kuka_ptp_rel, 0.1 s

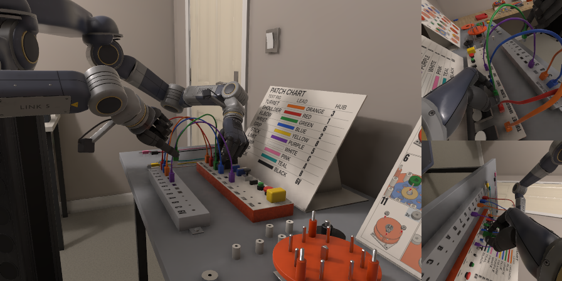R joints 79 73 -101 120 111 -44 -113, 397 -111 127, 65 37 -67, -50 87 -1, 2, tips 15 35 124, 16 58 125, 7 45 62, -10 43 56, -22 41 51. L joints 40 59 -77 76 95 -71 -25, 481 68 50, -37 -21 -91, -50 87 0, 4, tips 18 -33 124, 16 -59 126, 7 -45 63, -10 -43 56, -22 -41 51. Torso joints 517. Base. Camera 599 -803 316, -16 96 -22, 99 16 0

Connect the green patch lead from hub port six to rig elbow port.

R: PTP_REL {A1 -0.08, A2 -0.57, A3 -0.87, A4 0.28, A5 -0.88, A6 0.87, A7 0.09}
R: GRIP(0.0)
L: PTP_REL {A1 -0.06, A2 0.10, A3 0.09, A4 0.01, A5 0.03, A6 -0.07, A7 0.09}
L: GRIP(8.3)
L: SET_thumb({thumb_x -0.2, thumb_y 2.4, thumb_z -0.3})
L: SET_index({index_x -0.2, index_y -1.6, index_z 0.0})
L: SET_middle({middle_x 0.0, middle_y 0.0, middle_z 1.0})
L: SET_ring({ring_x 0.0, ring_y 0.6, ring_z 1.2})
